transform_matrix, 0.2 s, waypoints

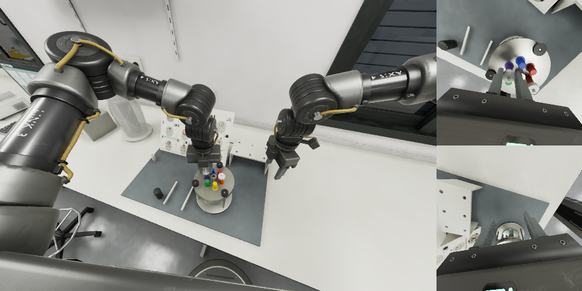R 461 -161 240, 0 0 -100, -96 -29 0, 60. L 449 90 210, 0 0 -100, 11 -99 0, 25. Base. Camera 131 8 682, 69 7 -72, 10 -99 0
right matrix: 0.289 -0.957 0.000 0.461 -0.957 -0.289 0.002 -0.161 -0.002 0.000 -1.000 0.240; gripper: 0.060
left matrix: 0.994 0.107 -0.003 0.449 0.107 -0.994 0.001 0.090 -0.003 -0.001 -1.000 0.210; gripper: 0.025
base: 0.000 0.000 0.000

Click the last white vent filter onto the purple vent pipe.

left matrix: 0.995 0.101 -0.002 0.450 0.101 -0.995 0.004 0.091 -0.001 -0.004 -1.000 0.202; gripper: 0.000
base: 0.000 0.000 -0.001
